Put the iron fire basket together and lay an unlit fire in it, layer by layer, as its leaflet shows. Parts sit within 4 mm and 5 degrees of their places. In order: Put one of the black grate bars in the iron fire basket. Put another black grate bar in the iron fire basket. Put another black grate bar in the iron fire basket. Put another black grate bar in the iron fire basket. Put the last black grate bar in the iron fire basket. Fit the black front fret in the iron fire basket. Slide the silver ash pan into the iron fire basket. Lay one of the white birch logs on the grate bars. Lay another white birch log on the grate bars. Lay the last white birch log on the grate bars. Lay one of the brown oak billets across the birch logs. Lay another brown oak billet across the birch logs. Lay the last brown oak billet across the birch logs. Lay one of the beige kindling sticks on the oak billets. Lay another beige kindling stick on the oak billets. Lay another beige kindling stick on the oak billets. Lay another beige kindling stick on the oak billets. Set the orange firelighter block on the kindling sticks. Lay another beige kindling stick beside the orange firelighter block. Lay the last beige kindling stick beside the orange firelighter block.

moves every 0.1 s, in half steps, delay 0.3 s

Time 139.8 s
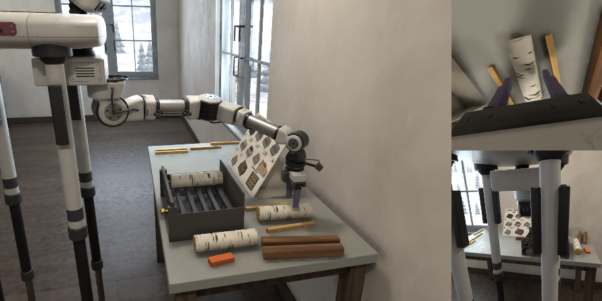C518 R564648548500600500516500401064e486570589

R489544496
R492542498
R494538498
R494530498
R496516499
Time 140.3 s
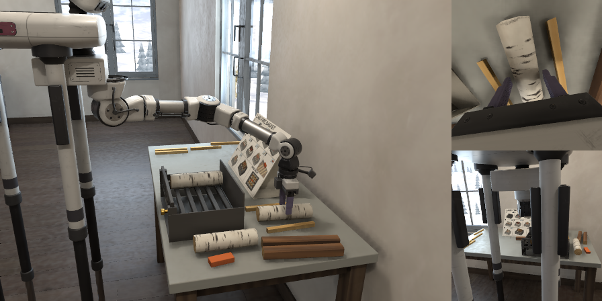C518 R558656547500600500516500401064e484573593

R498506499
hold
R500500500500500500475
hold
hold
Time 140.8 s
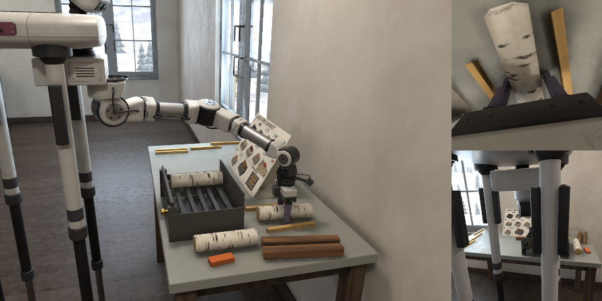C518 R557662546500600500516500401064e484576592

hold
hold
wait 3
R502476501
R499448502
R492412504
